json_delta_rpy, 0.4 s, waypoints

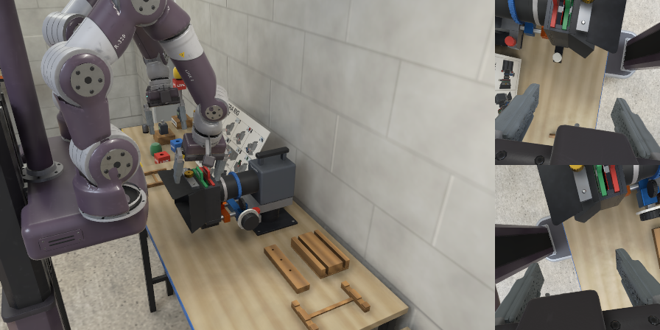R 283 -64 317, -9 32 -94, 99 -9 -13, 94. L 308 269 315, -1 -37 -93, -100 3 0, 94. Base. Camera -12 -923 823, 40 79 -47, 89 -45 1

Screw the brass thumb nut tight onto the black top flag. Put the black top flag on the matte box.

{"right": {"position": {"x": -3.3, "y": -27.4, "z": 8.4}, "rotation": {"roll": 3.1, "pitch": -7.9, "yaw": 9.8}}, "left": {"position": {"x": 0.5, "y": 0.3, "z": -0.7}}, "base": {"forward": 0.0, "left": 0.1, "turn_left": 0.0}}
